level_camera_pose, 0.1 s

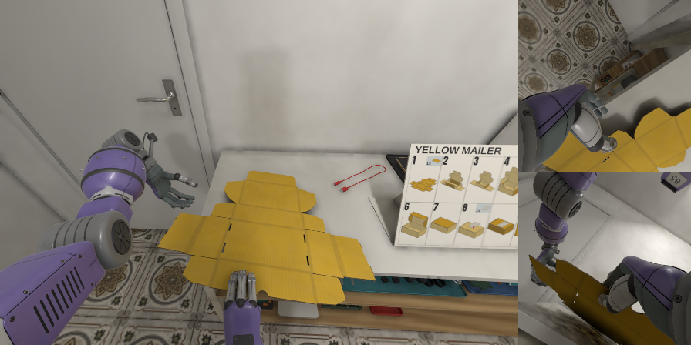R -46 460 165, -6 35 93, -2 -94 35, 0, tips 16 43 122, 20 55 125, 4 54 124, -12 52 121. L -214 459 424, 93 34 -10, 35 -93 5, 50, tips 15 -14 124, 21 -80 126, 4 -80 125, -13 -80 122. Base. Camera 1314, 0 66 75, 100 0 0
R488615291494535593498406535000t500500500i500500500m500500500r500500500 L447615356593534490535407505050t500500500i500500500m500500500r500500500 B500500500

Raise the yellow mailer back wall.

R488607293494529596498404529000t504531482i499476487m501490494r500495497 L447615356593535490535407505050
